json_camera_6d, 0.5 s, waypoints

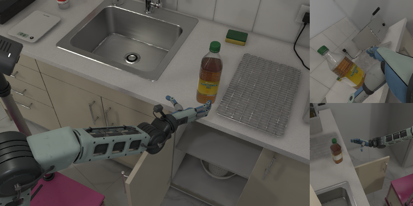R 117 -18 1097, 16 -70 70, 99 13 -9, 81, tips 13 -31 89, 18 110 90, 3 110 91, -11 111 88, -26 105 70. Camera 1885, 0 -65 -76
{"arm": {"position": [0.117, -0.018, 1.097], "rotation": [0.029, -0.703, -0.710, 0.987, 0.132, -0.090], "gripper": 0.081, "thumb": [0.013, -0.031, 0.089], "index": [0.018, 0.110, 0.090], "middle": [0.003, 0.110, 0.091], "ring": [-0.011, 0.111, 0.088], "little": [-0.026, 0.105, 0.070]}}

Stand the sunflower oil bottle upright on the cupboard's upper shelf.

{"arm": {"position": [0.154, -0.027, 1.115], "rotation": [0.010, -0.646, -0.763, 0.993, 0.099, -0.071], "gripper": 0.081, "thumb": [0.013, -0.032, 0.089], "index": [0.018, 0.110, 0.090], "middle": [0.003, 0.110, 0.091], "ring": [-0.011, 0.111, 0.088], "little": [-0.026, 0.106, 0.069]}}
